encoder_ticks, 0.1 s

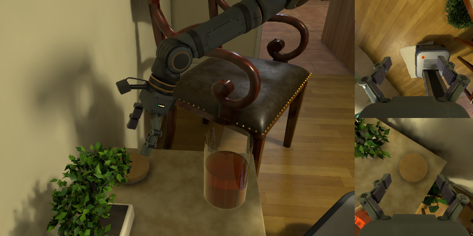R joints -1 37 69 37 -44 4, 488 -510 626, 45 -13 -88, -27 -96 0, 106. L joints 1 0 106 0 -107 0, 423 216 727, 0 0 -100, 0 -100 0, 106. Torso joints 667. Camera 763 17 1067, -51 -67 -54, -78 62 -3
2034,2466,2832,2471,1548,2089,106,2058,2048,3252,2048,834,2048,106,667

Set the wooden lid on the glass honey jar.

2026,2476,2850,2474,1541,2100,106,2060,2046,3264,2046,820,2047,106,643
